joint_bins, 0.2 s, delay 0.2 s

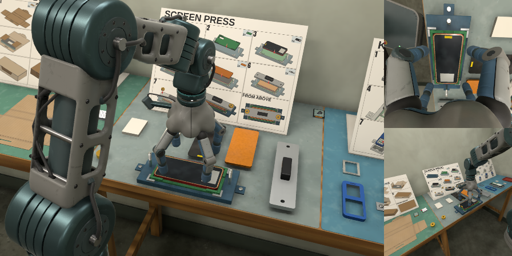R joints -23 20 15 110 0 56 29, 571 83 69, 0 0 -100, 90 -44 0, 118, tips 0 -68 158, 68 0 157, 0 69 158, -69 0 157. Torso joints 505. Camera 21 -275 647, 67 43 -60, 55 -83 2

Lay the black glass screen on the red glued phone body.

132 122 130 122 128 131 108 186 128 128 128 128 128 128 128 128 128 128 128 128 128
